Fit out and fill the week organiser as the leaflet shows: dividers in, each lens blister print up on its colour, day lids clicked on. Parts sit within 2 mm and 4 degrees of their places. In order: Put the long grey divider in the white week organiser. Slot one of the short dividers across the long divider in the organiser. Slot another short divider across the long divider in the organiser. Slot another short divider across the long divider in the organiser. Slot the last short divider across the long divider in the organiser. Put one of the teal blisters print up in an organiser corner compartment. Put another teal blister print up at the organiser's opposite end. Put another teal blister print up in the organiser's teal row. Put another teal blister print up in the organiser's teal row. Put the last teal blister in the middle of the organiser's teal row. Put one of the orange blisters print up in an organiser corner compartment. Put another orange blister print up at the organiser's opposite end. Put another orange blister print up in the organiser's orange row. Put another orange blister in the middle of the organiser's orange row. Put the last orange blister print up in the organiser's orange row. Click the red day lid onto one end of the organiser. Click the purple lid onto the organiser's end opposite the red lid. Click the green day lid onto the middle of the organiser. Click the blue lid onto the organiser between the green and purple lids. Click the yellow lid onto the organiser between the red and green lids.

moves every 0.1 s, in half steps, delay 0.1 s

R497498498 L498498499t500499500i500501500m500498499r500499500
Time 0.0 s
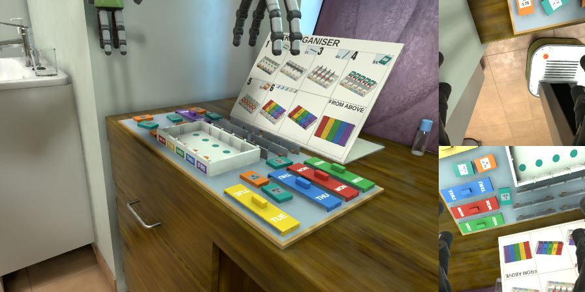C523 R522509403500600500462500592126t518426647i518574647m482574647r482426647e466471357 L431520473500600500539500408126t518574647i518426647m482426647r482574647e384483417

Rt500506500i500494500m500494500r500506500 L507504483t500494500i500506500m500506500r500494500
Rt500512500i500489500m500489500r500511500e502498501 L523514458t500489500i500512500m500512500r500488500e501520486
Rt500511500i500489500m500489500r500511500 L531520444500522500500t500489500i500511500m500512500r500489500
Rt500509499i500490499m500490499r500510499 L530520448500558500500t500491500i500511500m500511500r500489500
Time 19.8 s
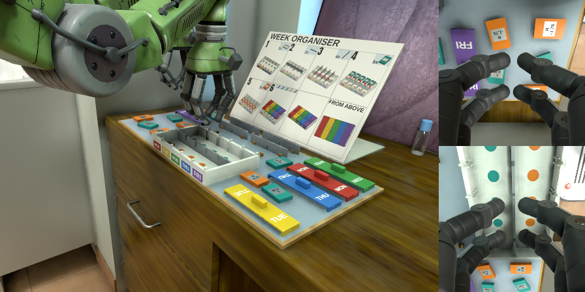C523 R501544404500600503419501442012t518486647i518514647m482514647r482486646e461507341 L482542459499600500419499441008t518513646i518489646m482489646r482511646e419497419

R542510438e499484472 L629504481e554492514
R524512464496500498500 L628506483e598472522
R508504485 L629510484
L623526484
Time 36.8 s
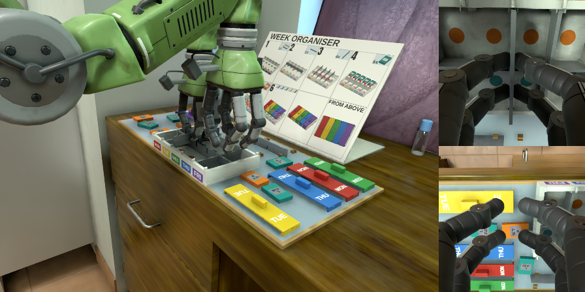C523 R507546374500600499440500580013t518485647i518514646m482514646r482485647e453510326 L492560417499600499442500582000t519507645i518493646m482493645r482507646e418513405

L500520500
L499520498
L497516500
L499514498
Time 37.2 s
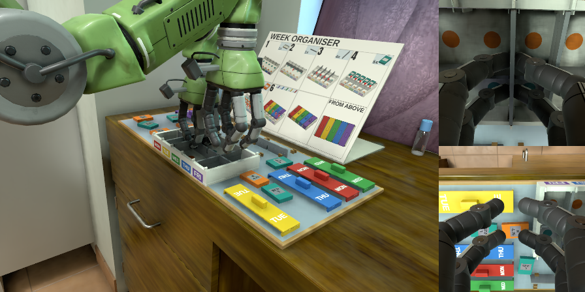C523 R507546374500600499440500580013t518485647i518514646m482514646r482485647e453510326 L492565417499600499442500581000t519507645i518493646m482493645r482507646e417514405

hold
hold
hold
Lt500484492i500525486m500524487r500475486
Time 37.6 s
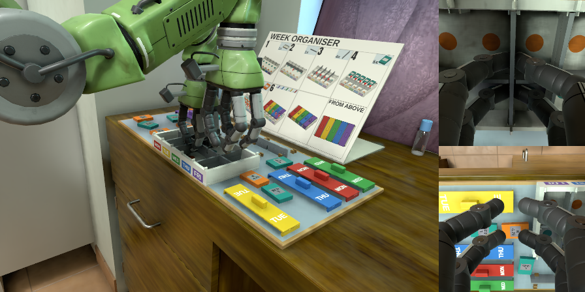C523 R507546374500600499440500580013t518485647i518514646m482514646r482485647e453510326 L492566417500600499442500581000t519507645i518493645m482493645r482507646e417515405

Lt500494497i500509496m500509496r500491496
Lt500501500i500499500m500499500r500501500
Lt500501500i500499500m500499500
Lt500501500i500499500m500499500r500501500
L497502500t500502500i500498500m500498500r500501500
Lt500503500i500497500m500497500r500502500
hold
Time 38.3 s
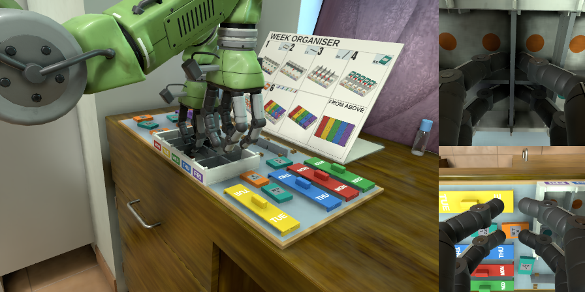C523 R507546374500600499440500580013t518485647i518514646m482514646r482485647e454510326 L492567417500600499442500582003t519510646i518491646m482491646r482510646e417515405

Lt500501500i500498500m500498500r500503500
Lt500501500i500498500m500498500
Lt500502500m500498500r500502500
Li500498500r500502500
Lt500501501
Li500499501m500499501
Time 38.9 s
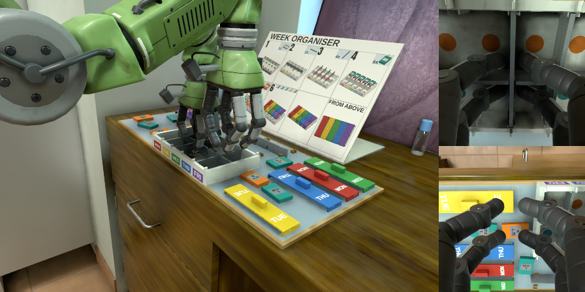C523 R507546374500600499440500580013t518485647i518514646m482514646r482485647e453510326 L492567417500600499442500582012t519514647i518486646m482486646r482514646e417515405

hold
R501498504500496500500 L497494500500498500500t500503500i500497500m500496500r500503500
R518498530500474500500e521488521 L495472507500486500500t500508500i500492500m500492500r500508500e500500500
R537500561500448500500 L493450519500470500500i500493500
R554500591501424502500e562460563 L483444554500448500500e505490506
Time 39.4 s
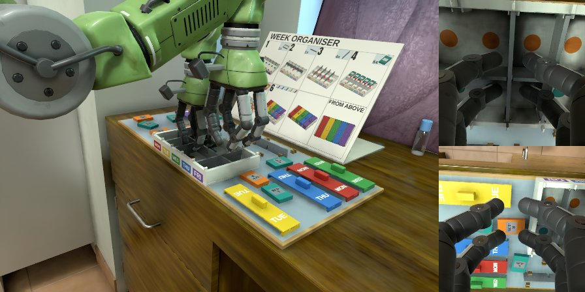C523 R510546377499600499431500573013t518485647i518514646m482514646r482485647e455509328 L491563418500600500437500578022t519519647i518481647m482481647r482519646e417515405

R567500609503408500500 L471456589500430500500
R573498619504398499500 L463474611500420500500
R572500620503396497500 L459492615498418501500
R572506617503396497500 L458496617501418502500
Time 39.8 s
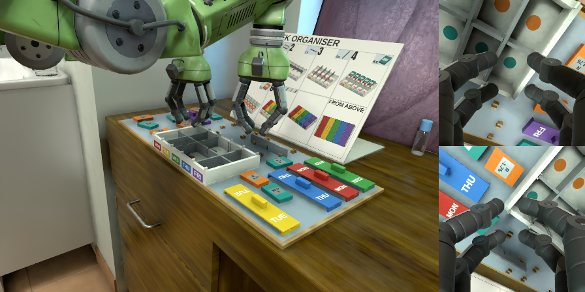C523 R524547399498600498401499516013t518485647i518514646m482514646r482485647e470501344 L486556436500600499408501538027t519522647i518478647m482478647r482522646e416512410

R567520609504400499500 L459500615501420502500
R551544580504410499500 L460500613503420500500
R529558549506428498500 L460502610503422500500
R511544519505458496500 L467508594503432500500
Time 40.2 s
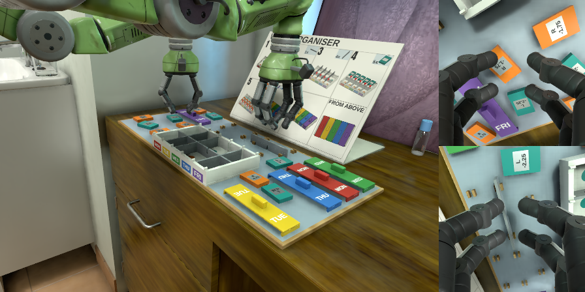C523 R536555420498600498415497448013t518485647i518514646m482514646r482485647e486493363 L477556463500600499403500475027t519522647i518478647m482478647r482522646e415509419

L475512569503448500500
R499500498503496497500 L486510536502470499500
L494502511
hold
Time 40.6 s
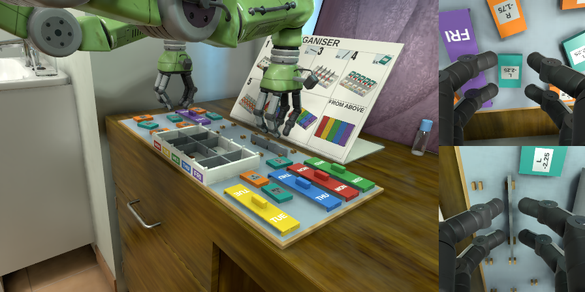C523 R537557421500600499419499441013t518485647i518514646m482514646r482485647e485494363 L473558472501600499412500452027t519522647i518478647m482478647r482522646e415508423

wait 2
R499498498
hold
L500498497
hold
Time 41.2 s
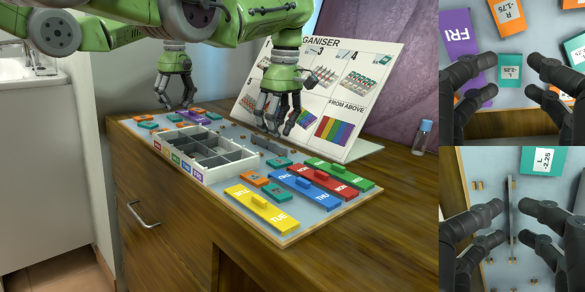C523 R537557421500600499419500441013t518485647i518514646m482514646r482485647e485494363 L473558472501600499412500452027t519522647i518478647m482478647r482522646e415509423

hold
hold
R489516515500502500500
R479534528
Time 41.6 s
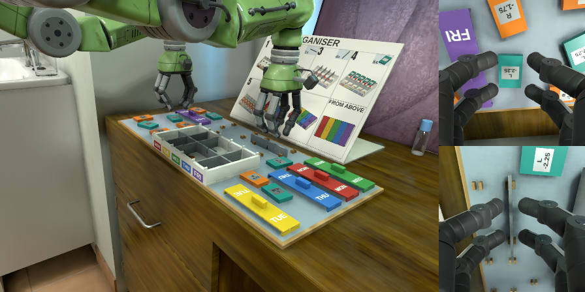C523 R537557421500600500419500442013t518485647i518514646m482514646r482485647e485494363 L474558472501600499412500452027t519522647i518478647m482478647r482522646e415509423

R483538523
R492532509
R497526500
R499522496503500500500
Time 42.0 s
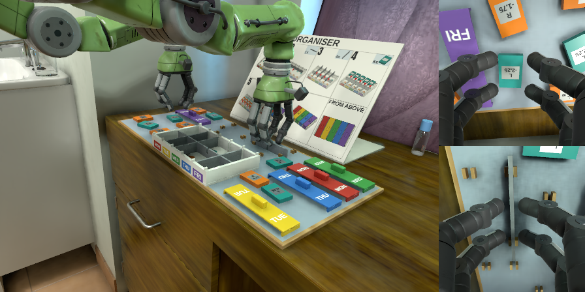C523 R534565425500600499418499442013t518485647i518514646m482514646r482485647e485495366 L474558472501600499412500452027t519522647i518478647m482478647r482522646e415509423

R499510496
hold
hold
R499500498
Rt500503500i500498500m500497500r500503500
